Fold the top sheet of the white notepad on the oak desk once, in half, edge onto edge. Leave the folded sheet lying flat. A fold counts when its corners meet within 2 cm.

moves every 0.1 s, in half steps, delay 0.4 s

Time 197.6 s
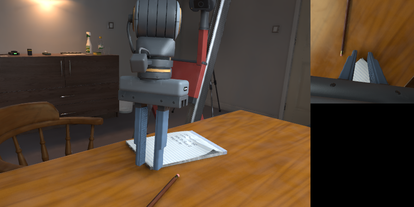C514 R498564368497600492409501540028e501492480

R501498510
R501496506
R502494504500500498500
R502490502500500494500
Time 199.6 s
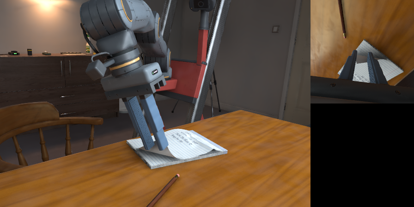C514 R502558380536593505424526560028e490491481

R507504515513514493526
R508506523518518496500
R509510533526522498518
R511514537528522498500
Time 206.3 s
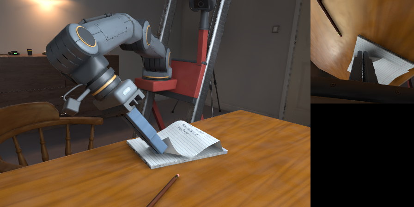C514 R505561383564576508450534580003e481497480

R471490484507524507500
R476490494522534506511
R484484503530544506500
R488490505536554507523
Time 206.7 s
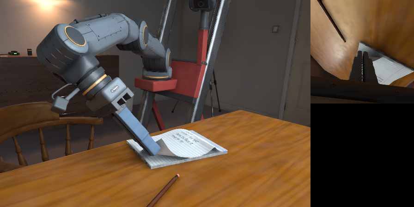C514 R500560378566575498457539581003e478498481

R493484507540558507500
R495490508544560508528
R499486508544562508500
R503488510544562508500
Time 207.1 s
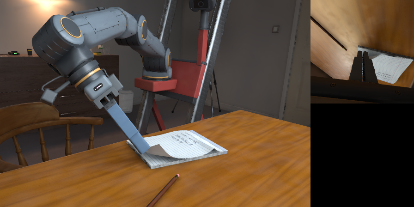C514 R496558378561579495480522596003e478493482

R505488510542560507500
R507490511540556507500
R507488511534548507500
R505492508528538506500
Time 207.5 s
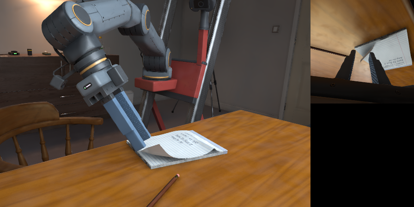C514 R495555379554584494526490596036e480485485

R504496504516522503500
R502500502
hold
hold
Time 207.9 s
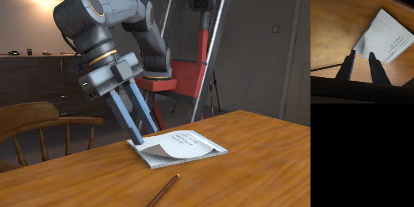C514 R497553382547588499563467570036e484481486

R510514501498496496490
R520528502499494494488
R522534502499494492500
R518526501499496492500
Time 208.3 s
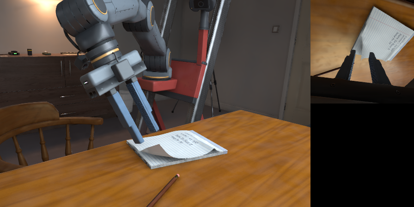C514 R497553382547588499566466567036e484481486

R510518501
R506510500
R504504500
hold
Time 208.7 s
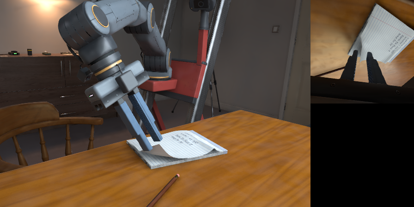C514 R501558382551586500561463570024e484483485

hold
R500500500500500500476
hold
hold
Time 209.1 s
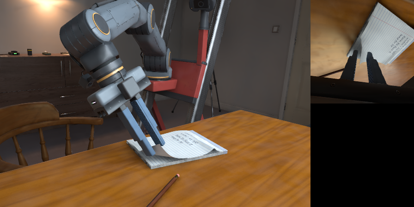C514 R502560382552585500561463570024e484484485

hold
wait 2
R500498500
R502486500500502504500
R506474502499504510500
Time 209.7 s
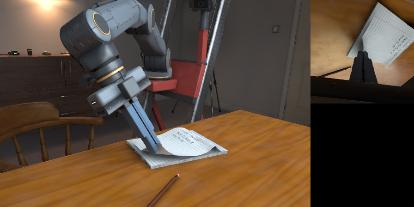C514 R502560382552585500561463570001e484484484

R512466505497506518500
R513464507496508522500
R519460510496512524500
R521466510496512524500
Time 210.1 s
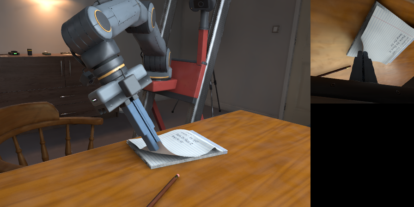C514 R502558382550586500562464569001e485482485

R514478505497506516500
R502494500500502506500
hold
hold
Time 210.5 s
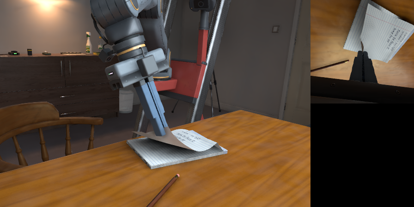C514 R507550384533594493573479565001e494466493

R511482509501508514500
R523466518502514526500
R534458521501518534500
R542464524503520534500
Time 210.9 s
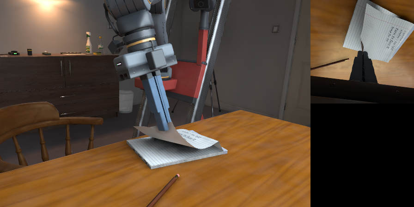C514 R507549384531595493574481564001e495465493

R556468527503518534500
R564476529501514532500
R572486532502508526500
R575492534503502518500
